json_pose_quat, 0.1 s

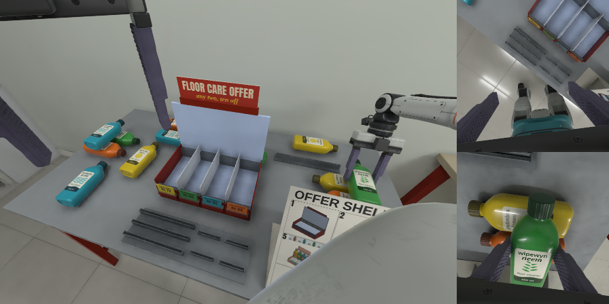R 250 -635 91, -28 30 -91, -74 -67 0, 70. L 373 -1 454, 0 0 -100, 0 -100 0, 128. Base. Head -30 43. Camera 142 -42 590, 63 -37 -68, -50 -87 0
{"right": {"position": [0.250, -0.635, 0.091], "rotation": [0.085, -0.894, 0.396, 0.192], "gripper": 0.070}, "left": {"position": [0.373, -0.001, 0.454], "rotation": [0.001, -1.000, 0.000, 0.000], "gripper": 0.128}, "base": [0.000, 0.000, 0.000], "head": [-0.524, 0.752]}

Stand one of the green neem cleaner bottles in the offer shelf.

{"right": {"position": [0.250, -0.634, 0.117], "rotation": [0.087, -0.890, 0.404, 0.194], "gripper": 0.060}, "head": [-0.525, 0.752]}
